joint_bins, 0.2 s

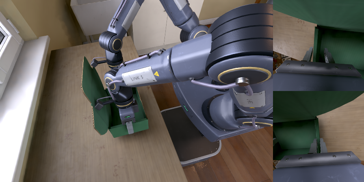R joints 4 35 22 101 -30 53 34, 463 -108 81, 0 16 -99, 0 -99 -16, 10. L joints -23 43 2 95 -41 68 50, 463 110 79, 0 34 -94, 1 -94 -34, 39. Torso joints 480. Base. Camera 460 332 612, -10 -58 -81, -97 24 -5

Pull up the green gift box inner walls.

128 128 128 128 128 128 128 21 128 128 128 128 128 129 128 99 128 128 128 128
